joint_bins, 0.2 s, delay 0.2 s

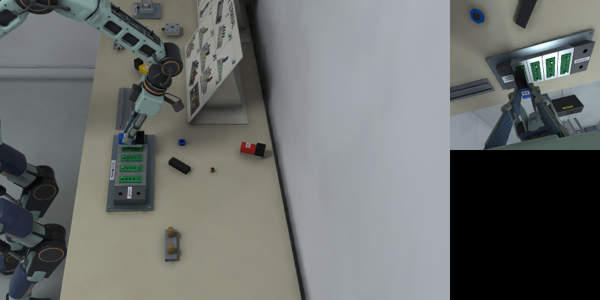R joints 30 44 17 91 -13 71 6, 436 -143 93, -40 9 -91, -23 -97 1, 21. Torso joints 330. Camera 274 -1237 1157, 27 65 -71, 94 -32 7

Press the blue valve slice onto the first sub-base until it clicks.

130 130 128 126 129 127 127 0 128
